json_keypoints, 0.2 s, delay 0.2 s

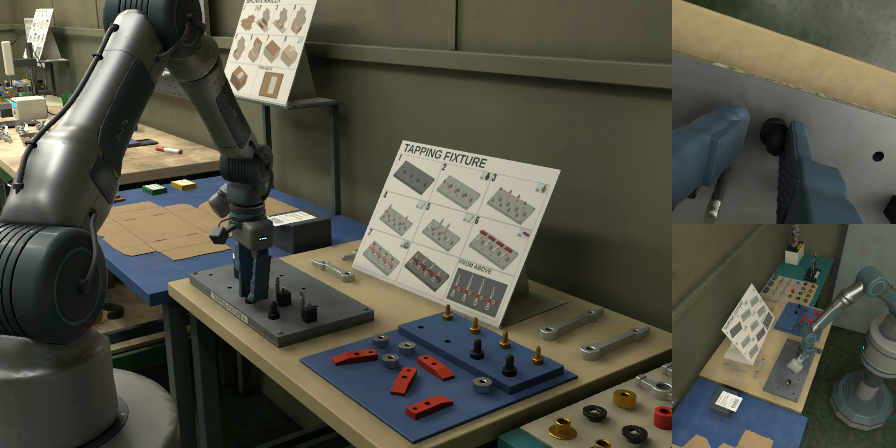R 521 350 37, 0 8 -100, 10 99 8, 27. Base. Camera -197 -820 560, 60 75 -28, 78 -63 -3
{"arm": {"points": [520.7, 340.6, 156.7, 518.7, 326.7, 35.2, 523.4, 373.0, 38.8]}, "base": [0.0, 0.0, 0.000]}

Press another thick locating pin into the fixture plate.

{"arm": {"points": [521.7, 338.5, 185.1, 519.7, 324.5, 63.7, 524.4, 370.8, 67.3]}}
